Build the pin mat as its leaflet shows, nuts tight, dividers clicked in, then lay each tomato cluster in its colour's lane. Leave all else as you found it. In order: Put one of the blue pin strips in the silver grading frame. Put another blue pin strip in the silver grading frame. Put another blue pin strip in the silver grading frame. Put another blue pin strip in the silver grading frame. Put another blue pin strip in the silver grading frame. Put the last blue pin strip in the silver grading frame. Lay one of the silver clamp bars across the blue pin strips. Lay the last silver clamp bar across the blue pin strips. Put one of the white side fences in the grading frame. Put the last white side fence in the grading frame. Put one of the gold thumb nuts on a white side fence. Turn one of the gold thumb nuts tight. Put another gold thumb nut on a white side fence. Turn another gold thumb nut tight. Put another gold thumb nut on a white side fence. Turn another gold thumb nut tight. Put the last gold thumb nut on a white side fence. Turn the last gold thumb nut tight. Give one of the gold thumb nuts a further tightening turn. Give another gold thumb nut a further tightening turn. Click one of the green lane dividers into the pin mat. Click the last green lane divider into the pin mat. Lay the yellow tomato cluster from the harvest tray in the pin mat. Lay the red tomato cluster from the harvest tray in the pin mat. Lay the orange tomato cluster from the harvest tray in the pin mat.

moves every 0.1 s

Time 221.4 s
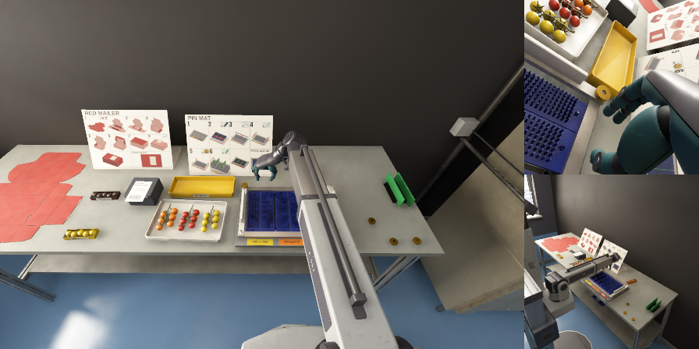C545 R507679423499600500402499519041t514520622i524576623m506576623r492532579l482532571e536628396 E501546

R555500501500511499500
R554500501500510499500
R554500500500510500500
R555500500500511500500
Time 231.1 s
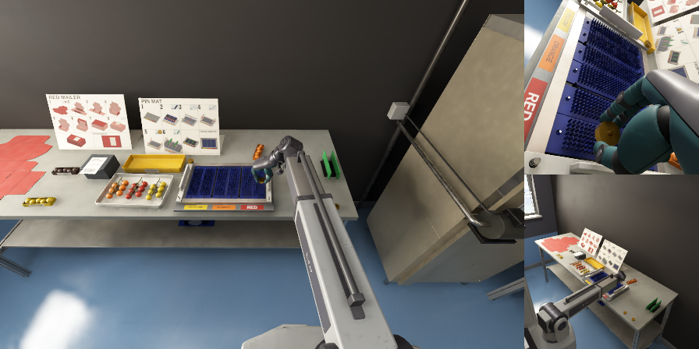C545 R497679419500600500406500534020t515528621i524563623m506565622r492529572l483528565e527628389 E501546

R449500494500495501500
R449499494500495501500
R448499494500494501500
R448499495500494501500
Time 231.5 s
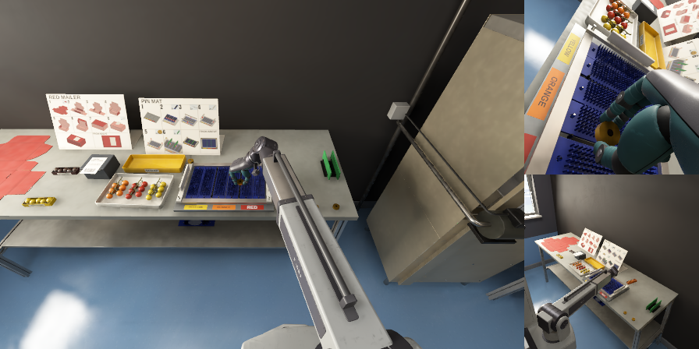C545 R474679417500600500403500526020t515528621i524563623m506565622r492529572l483528565e508628389 E501546

R449500495500494501500
R449500495500494501500
R449499494500494501500
R449499494500494501500
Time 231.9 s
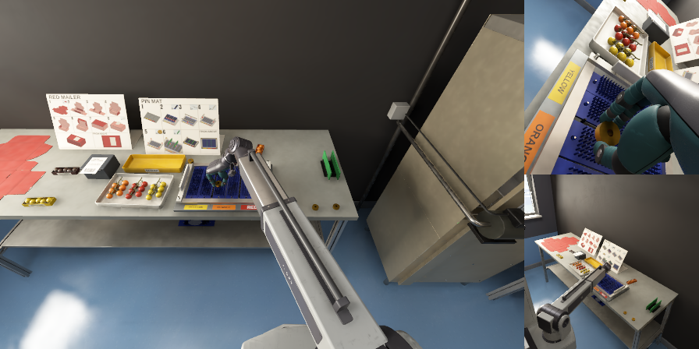C545 R451679414500600500401500517020t515528621i524563623m506565622r492529572l483528565e488628390 E501546

R448499495500495500500
R448499495500495500500
R449499494500494501500
R450499494500494501500
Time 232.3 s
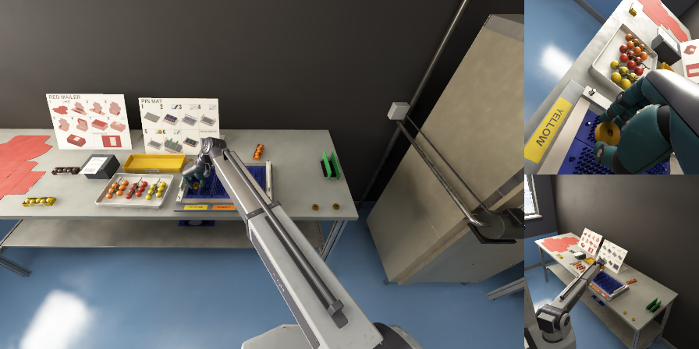C545 R427679412501600500400501508020t515528621i524563623m506565622r492529572l483528565e467628392 E501546

R453501495501495501500
R460504496501496501500
R477510498500497501500
R493515500
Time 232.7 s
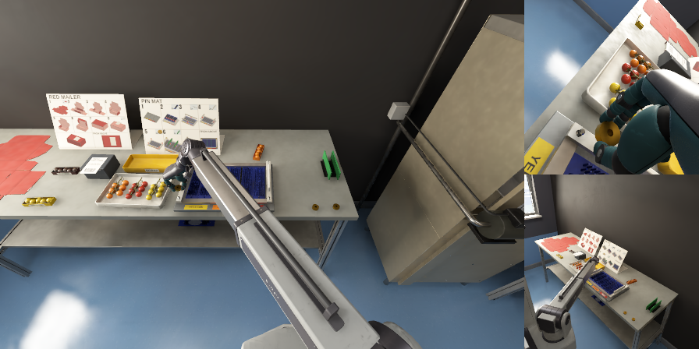C545 R410681410501600500400501501020t515528621i524563623m506565622r492529572l483528565e452630393 E501546

R500511500
hold
hold
hold
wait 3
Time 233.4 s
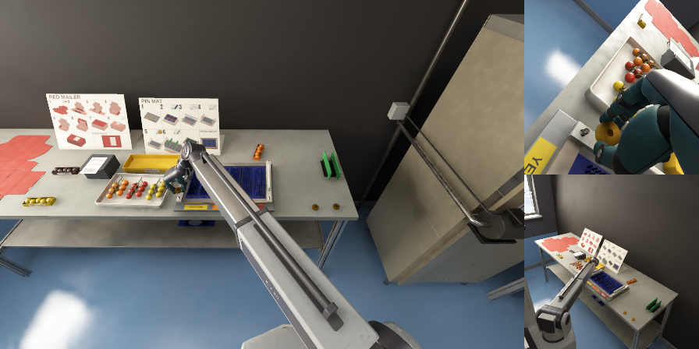C545 R410684410500600500400500501020t515528621i524563623m506565622r492529572l483528565e452632393 E501546

hold
hold
R502499500
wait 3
R501501493
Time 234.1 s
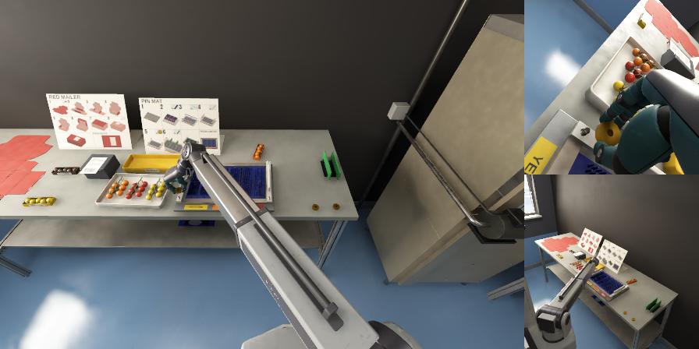C545 R410684410500600500400500501020t515528621i524563623m506565622r492529572l483528565e452632393 E501546

R501504487
R501506489
R501506495
R501504498
